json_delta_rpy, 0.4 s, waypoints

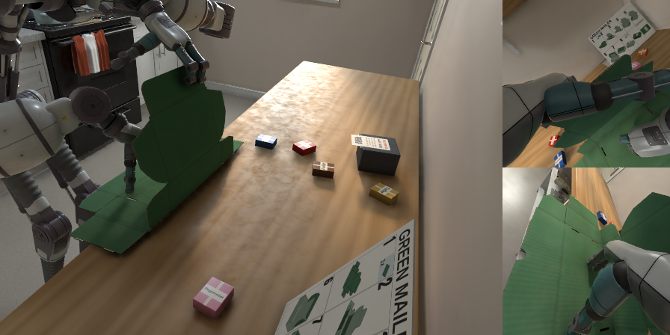R 581 -122 872, 31 -16 -94, 48 87 1, 119, tips 22 -14 152, 30 131 153, 6 130 155. L 605 -31 1113, 15 1 -99, -96 24 -15, 75, tips 150 -8 72, 33 -102 130, 7 -105 138. Base. Camera 1086 -780 1416, -29 80 -52, 92 38 7

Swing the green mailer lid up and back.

{"right": {"position": {"x": 1.2, "y": -0.9, "z": -3.8}, "rotation": {"roll": -1.0, "pitch": 0.4, "yaw": -0.5}, "thumb": {"thumb_x": -0.2, "thumb_y": -0.3, "thumb_z": 0.2}, "index": {"index_x": -0.1, "index_y": -2.0, "index_z": 1.0}, "middle": {"middle_x": 0.0, "middle_y": 0.3, "middle_z": 0.0}}, "left": {"position": {"x": -48.9, "y": 12.0, "z": -11.1}, "rotation": {"roll": 0.6, "pitch": 2.6, "yaw": -3.5}, "grip": 0.62, "thumb": {"thumb_x": 0.3, "thumb_y": 0.0, "thumb_z": -0.1}, "index": {"index_x": -0.1, "index_y": 0.8, "index_z": -0.1}, "middle": {"middle_x": 0.1, "middle_y": -0.5, "middle_z": 0.0}}, "base": {"forward": 0.1, "left": 0.0, "turn_left": 0.0}}
